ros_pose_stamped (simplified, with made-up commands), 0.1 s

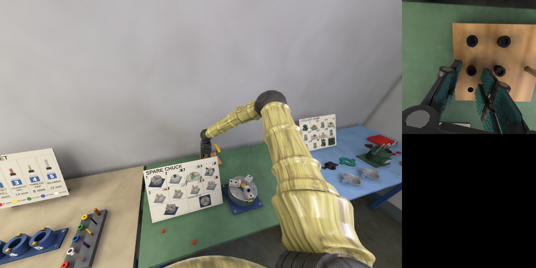R 828 -377 60, -1 1 -100, -38 -93 -1, 34. Base. Camera 133 -37 832, 76 -33 -57, -40 -92 0
pose: {position: {x: 0.8275, y: -0.3767, z: 0.0603}, orientation: {x: -0.981, y: 0.192, z: 0.003, w: 0.004}}
gripper: {position: 0.0339}
base: {forward: 0.0000, left: 0.0000, turn_left: 0.000}

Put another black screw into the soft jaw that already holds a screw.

pose: {position: {x: 0.8273, y: -0.3762, z: 0.0572}, orientation: {x: -0.981, y: 0.192, z: 0.001, w: 0.005}}
base: {forward: -0.0001, left: 0.0000, turn_left: 0.000}
